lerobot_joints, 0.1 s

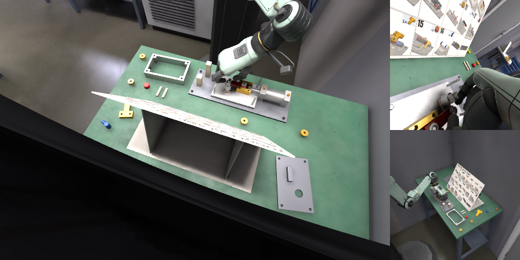R joints -28 11 89 -37 -108 77, 513 101 863, -20 -6 -98, 46 -89 -4, 11, tips 22 35 129, 24 78 130, 8 52 89, -13 49 79. Torso joints 750. Base. Camera 963 136 1405, -37 -14 -92, -33 94 -1
{"j1.pos": -28.0, "j2.pos": 11.5, "j3.pos": 88.6, "j4.pos": -37.0, "j5.pos": -108.2, "j6.pos": 77.2, "grip.pos": 10, "thumb_x.pos": 22.2, "thumb_y.pos": 34.7, "thumb_z.pos": 128.9, "index_x.pos": 23.6, "index_y.pos": 77.9, "index_z.pos": 130.3, "middle_x.pos": 7.9, "middle_y.pos": 52.5, "middle_z.pos": 89.3, "ring_x.pos": -13.3, "ring_y.pos": 48.8, "ring_z.pos": 79.2, "t1.pos": 749.6, "forward.pos": 0.0, "left.pos": 0.0, "turn_left.pos": 0.0}

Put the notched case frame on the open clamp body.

{"j1.pos": -28.0, "j2.pos": 11.5, "j3.pos": 88.9, "j4.pos": -37.0, "j5.pos": -108.5, "j6.pos": 77.0, "grip.pos": 10, "thumb_x.pos": 22.3, "thumb_y.pos": 35.3, "thumb_z.pos": 128.0, "index_x.pos": 23.7, "index_y.pos": 77.3, "index_z.pos": 130.2, "middle_x.pos": 7.9, "middle_y.pos": 52.5, "middle_z.pos": 89.5, "ring_x.pos": -13.3, "ring_y.pos": 48.6, "ring_z.pos": 78.6, "t1.pos": 749.6, "forward.pos": -0.1, "left.pos": 0.0, "turn_left.pos": 0.0}
